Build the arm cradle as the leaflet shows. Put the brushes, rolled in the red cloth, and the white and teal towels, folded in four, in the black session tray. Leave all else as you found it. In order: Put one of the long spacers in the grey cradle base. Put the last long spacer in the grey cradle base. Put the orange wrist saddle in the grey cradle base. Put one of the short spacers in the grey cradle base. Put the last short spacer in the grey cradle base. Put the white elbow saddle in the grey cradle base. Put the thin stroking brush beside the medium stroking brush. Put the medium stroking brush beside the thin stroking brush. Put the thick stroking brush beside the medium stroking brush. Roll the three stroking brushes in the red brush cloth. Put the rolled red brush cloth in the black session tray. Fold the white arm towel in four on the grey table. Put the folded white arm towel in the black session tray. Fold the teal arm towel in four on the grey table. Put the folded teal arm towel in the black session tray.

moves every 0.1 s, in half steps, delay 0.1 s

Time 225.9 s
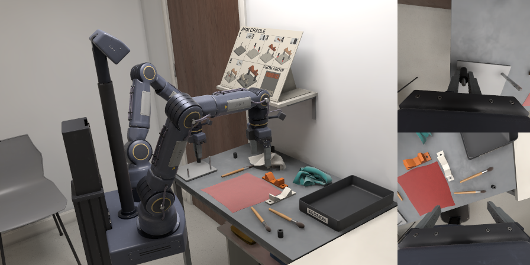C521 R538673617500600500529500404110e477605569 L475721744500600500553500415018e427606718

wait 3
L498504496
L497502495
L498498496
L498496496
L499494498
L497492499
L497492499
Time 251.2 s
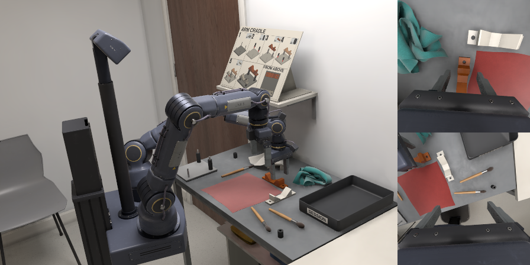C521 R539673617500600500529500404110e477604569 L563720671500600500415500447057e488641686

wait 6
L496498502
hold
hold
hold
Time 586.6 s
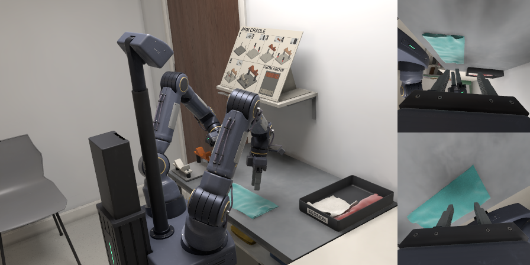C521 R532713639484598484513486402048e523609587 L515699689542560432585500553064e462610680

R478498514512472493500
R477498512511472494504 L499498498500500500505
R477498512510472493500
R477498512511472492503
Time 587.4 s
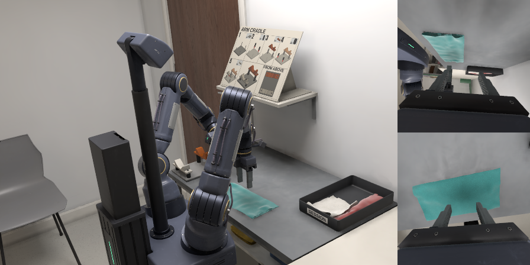C521 R523712645499600497552498414058e518606584 L514699690543559431585500553067e462610680

R490498503505490497500
R494498501502494499506
R497498499502496499500
hold
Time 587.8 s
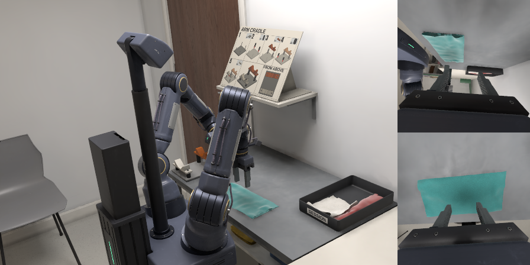C521 R521712646500600500557500418060e517606584 L515699690543559431585500553066e462610680

hold
R499498498500500500497
hold
hold
R499500498500500500507
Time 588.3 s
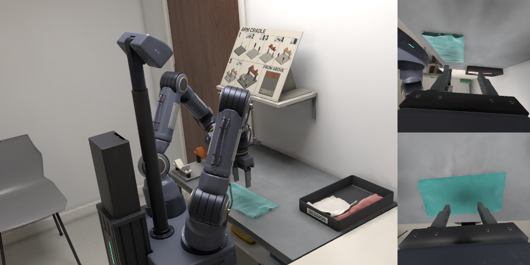C521 R521712646500600500557500418061e517606584 L515699690543559431585500553066e462610680

hold
hold
R500500496
hold
hold
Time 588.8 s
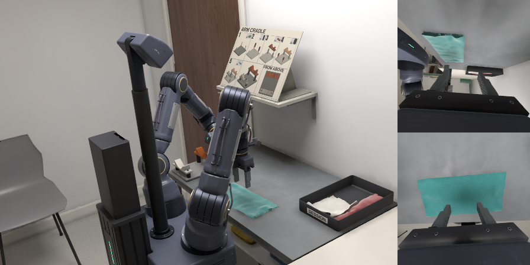C521 R521712646500600500557500418061e517606584 L514699690543559431585500553066e462610680

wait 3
R499502498
R499506498
R499510498
R498514496
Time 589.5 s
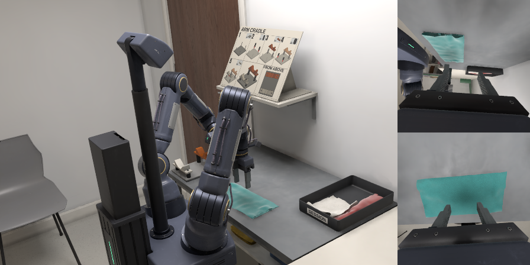C521 R521713646500600500557500418061e517606585 L515699690543559431585500553066e462610680

R498518496
R499522498
R497526499
R496526500
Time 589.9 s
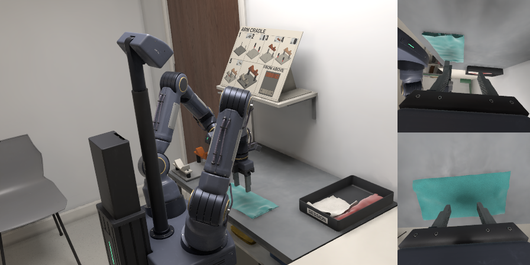C521 R521718646500600500557500418061e518608588 L515699690543559431585500553066e462610680

R497524499
R497524499
R498524496
R498526496
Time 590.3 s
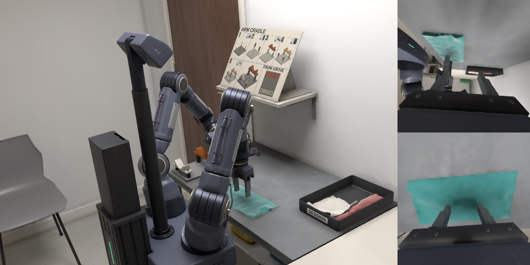C521 R521724646500600500557500418061e519609591 L514699690543559431585500553066e462610680

R499526498
R502524499
R501518497
R499514498
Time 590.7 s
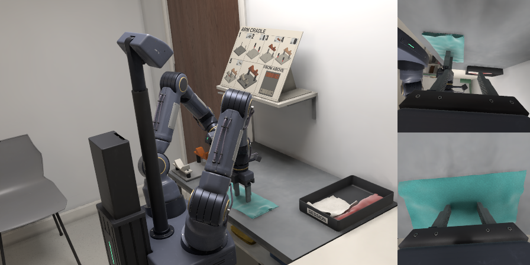C521 R521730646500600500557500418061e519612595 L515699690543559431585500553066e462610680

R499510498
R499506498
hold
R499506498500500500495
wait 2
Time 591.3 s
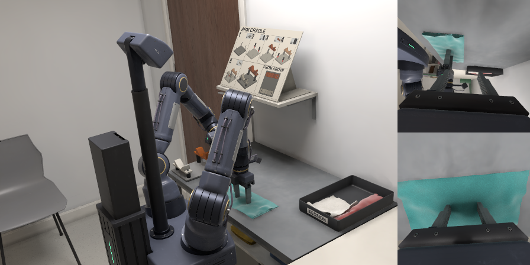C521 R521730646500600500557500418061e519612595 L514699690543559431585500553066e462610680

hold
hold
hold
R499506498500500500497
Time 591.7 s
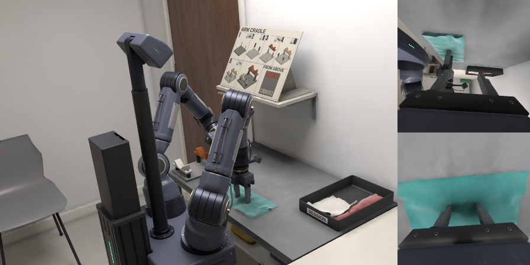C521 R521730646500600500557500418056e519612595 L514699690543559431585500553066e462610680

hold
R499506498500500500496
hold
R500506496500500500496
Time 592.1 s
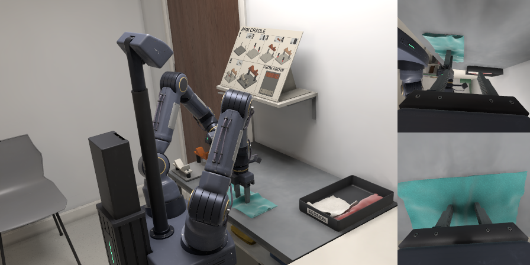C521 R521730647500600500557500418050e519612596 L514699690543559431585500553066e462610680

hold
R500506496500500500496
hold
R499506498500500500497
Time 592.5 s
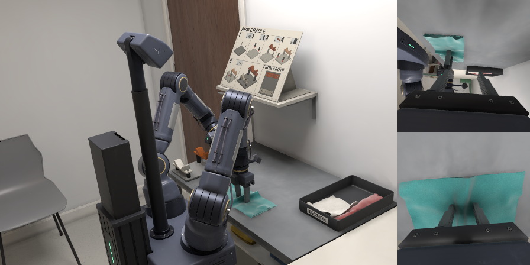C521 R521730647500600500557500418043e519612596 L514699690543559431585500553066e462610680

hold
R498506496500500500495
hold
R500506496500500500497
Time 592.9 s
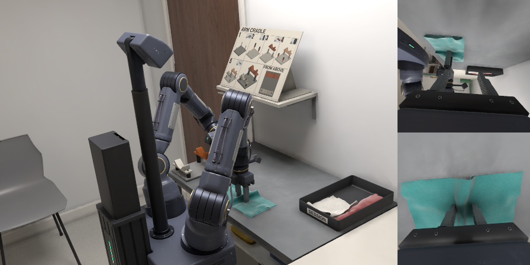C521 R521730647501600500557500418036e519612596 L514699690543559431585500553066e462610680

hold
R500506496500500500496
hold
R499506498498500501496
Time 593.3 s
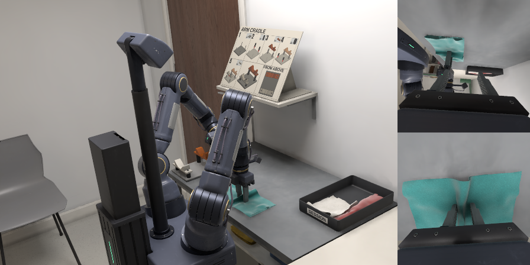C521 R521730647501600500557500418030e519612595 L514699690543559431585500553066e462610680

hold
R500506496500500500496
hold
R500506496500500500496
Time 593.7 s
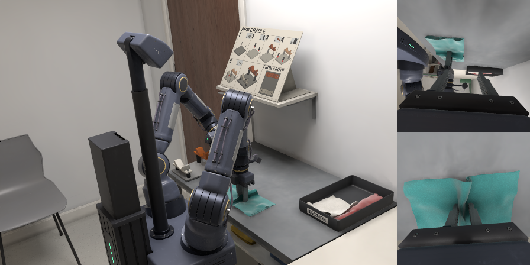C521 R521730647500600500557500418023e519612596 L514699690543559431585500553066e462610680

hold
R498506496500500500496
hold
R498506496500500500496
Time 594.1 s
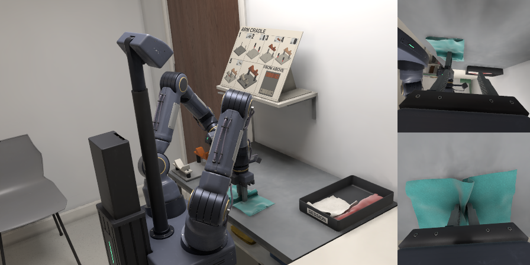C521 R521730647500600500557500418016e519612596 L514699690543559431585500553066e462610680

hold
R500506496500500500497
hold
R500506496500500500497
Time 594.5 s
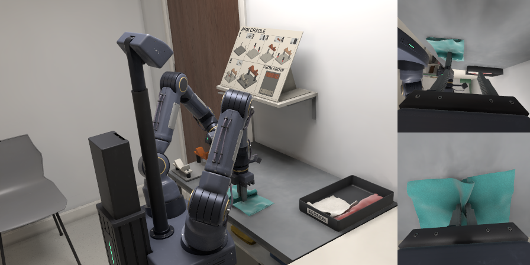C521 R521730647500600500557500418010e519612595 L514699690543559431585500553066e462610680

hold
R499506498498500501497
hold
R500506496500500500500
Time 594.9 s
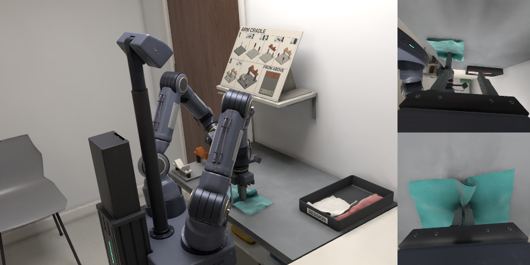C521 R521730647500600500557500418003e519612596 L514699690543559431585500553066e462610680

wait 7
R498504496
R498500496
R501496497
R501490497
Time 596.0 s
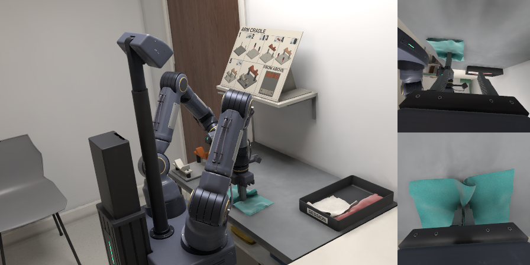C521 R521730646500600500557500418003e519612595 L515699690543559431585500553066e462610680

R499480498
R498474496
R499474498
R499476498
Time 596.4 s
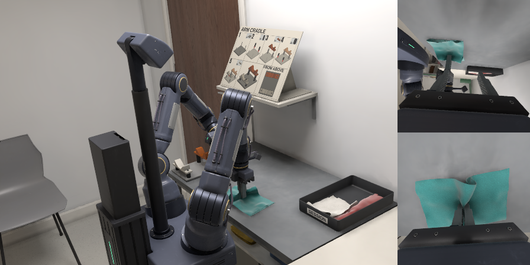C521 R521725646500600500557500418003e519610592 L514699690543559431585500553066e462610680

R500474500
R500472500
R499474498
R498474496
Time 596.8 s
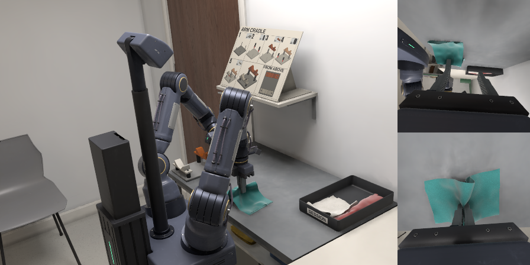C521 R521720646500600500557500418003e518608589 L514699690543559431585500553066e462610680

R499472498
R499474498
R501474497
R503474496
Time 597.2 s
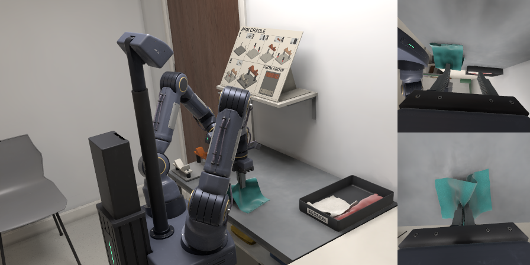C521 R521714646500600500557500418003e517606585 L514699690543559431585500553066e462610680

R503476496
R503476496
R501474497
R499472498
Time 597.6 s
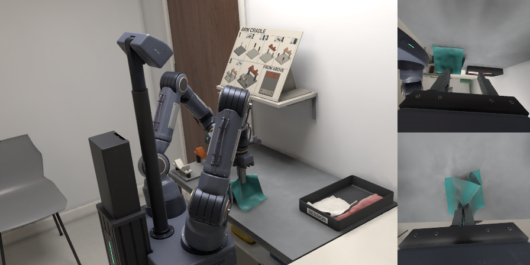C521 R521709646500600500557500418003e517605582 L515699690543559431585500553066e462610680

R499472498
R501472497
R504474495
R507476496
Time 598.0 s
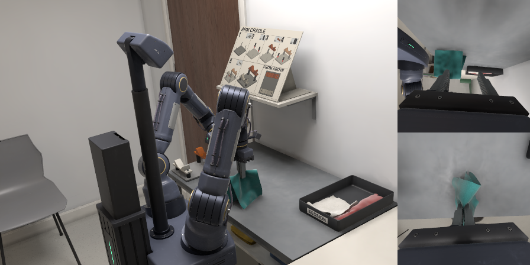C521 R522703646500600500557500418003e516604579 L514699690543559431585500553066e462610680

R511478494500502500500
R512478496
R512478498500502500500
R512480498
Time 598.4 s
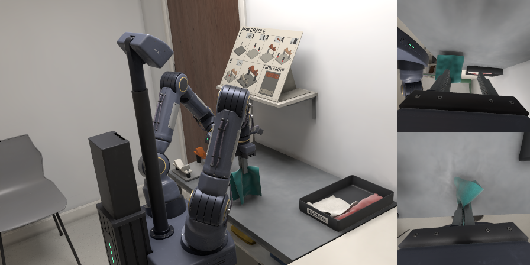C521 R524698646500600500556500417003e516603577 L515699690543559431585500553066e462610680

R515480499500502500500
R515480499
R512484498
R508488498
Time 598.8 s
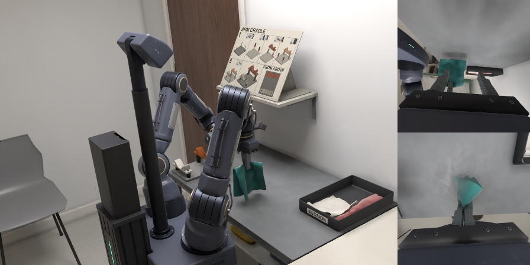C521 R528694646500600500555500417003e516603575 L515699690543559431585500553066e462610680

R506492499
R502496499500502500500
hold
R499498498
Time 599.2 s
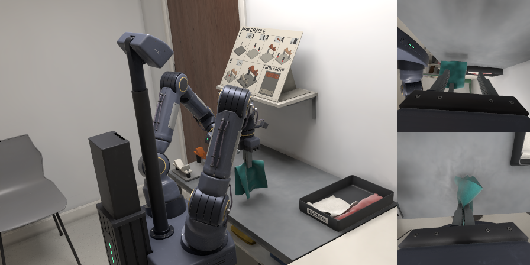C521 R528693646500600500554500416003e517603575 L515699690543559431585500553066e462610680

hold
hold
hold
hold
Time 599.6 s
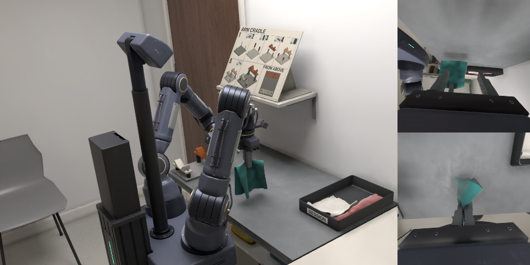C521 R528693646500600500554500416003e517603575 L515699690543559431585500553066e462610680

hold
hold
hold
hold
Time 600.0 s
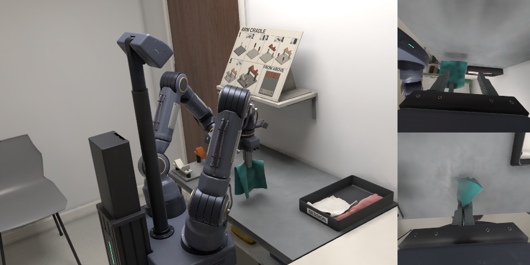C521 R528693646500600500554500416003e517603575 L515699690543559431585500553066e462610680

hold
hold
hold
hold
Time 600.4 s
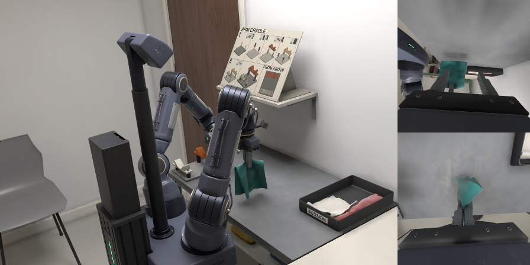C521 R528693646500600500554500416003e517603575 L515699690543559431585500553066e462610680

hold
hold
hold
hold
B504500500
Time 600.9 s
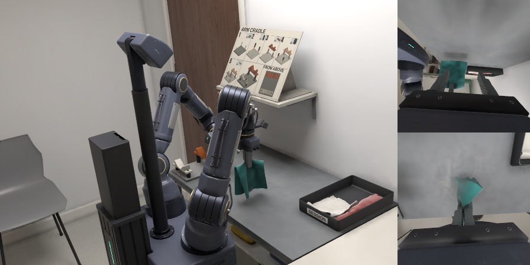C521 R528693646500600500554500416003e517603575 L515699690543559431585500553066e462610680

B515500500
L502500499 B525500500
R504502500500500500500 B527500500
B517500500
